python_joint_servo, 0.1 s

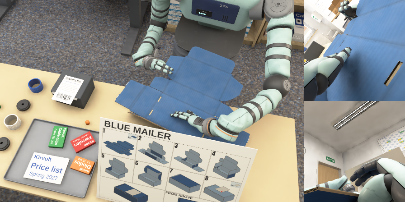R joints 0 6 -1 121 135 -57 -32, 406 -87 818, 15 99 1, 67 -11 73, 46, tips 12 9 104, 18 68 105, 4 69 105. L joints 77 31 -34 63 127 -104 -42, 610 55 760, 2 -14 -99, 32 94 -12, 24, tips 47 -88 62, 22 -120 82, 4 -129 85. Torso joints 105. Base. Camera 1126 69 1717, -52 -17 -84, -34 94 2
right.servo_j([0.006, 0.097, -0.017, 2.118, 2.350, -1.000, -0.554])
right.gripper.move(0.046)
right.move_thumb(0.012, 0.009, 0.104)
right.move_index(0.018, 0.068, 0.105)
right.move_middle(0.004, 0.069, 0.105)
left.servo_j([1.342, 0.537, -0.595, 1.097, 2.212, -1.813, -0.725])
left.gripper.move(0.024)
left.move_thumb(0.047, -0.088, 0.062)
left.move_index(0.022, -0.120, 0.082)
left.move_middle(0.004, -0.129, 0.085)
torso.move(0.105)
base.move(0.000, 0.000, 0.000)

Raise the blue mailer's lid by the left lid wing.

right.servo_j([0.014, 0.131, -0.034, 2.172, 2.268, -0.897, -0.454])
right.gripper.move(0.045)
right.move_thumb(0.013, 0.011, 0.104)
left.servo_j([1.350, 0.532, -0.622, 1.096, 2.173, -1.817, -0.712])
left.gripper.move(0.009)
left.move_index(0.022, -0.119, 0.083)
left.move_middle(0.006, -0.108, 0.102)
